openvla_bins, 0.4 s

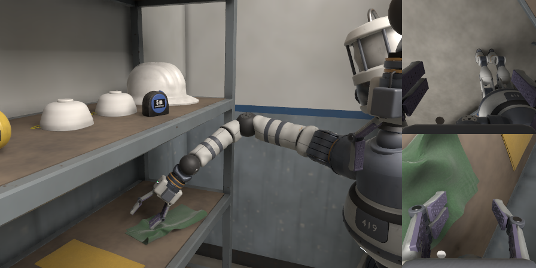R -190 275 1070, -66 75 5, -73 -62 -30, 71. L 270 71 447, 0 97 23, -39 -21 90, 120. Camera 1309, 0 -97 -23

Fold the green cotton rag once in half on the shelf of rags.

130 129 123 128 111 123 152 128 128 128 128 128 128 255
